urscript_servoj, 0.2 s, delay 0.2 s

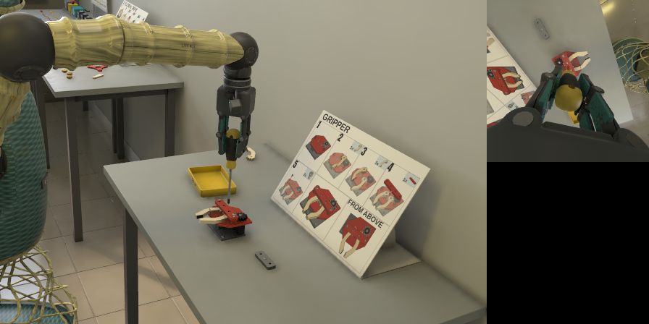R joints 150 32 41 97 -43 -81 -31, 711 -198 249, 0 0 -100, -93 36 0, 31. Torso joints 405. Base. Camera 626 -1440 769, 8 91 -41, 100 -6 7
servoj([2.6172, 0.5570, 0.7156, 1.6858, -0.7490, -1.4076, -0.5353])
rq_move(185)
set_torso([0.405])
set_base([0.000, 0.000, 0.0000])

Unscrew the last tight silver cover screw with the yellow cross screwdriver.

servoj([2.7176, 0.4368, 0.5455, 1.7036, -0.5946, -1.3037, 0.1726])
rq_move(253)
set_base([0.000, 0.000, -0.0003])
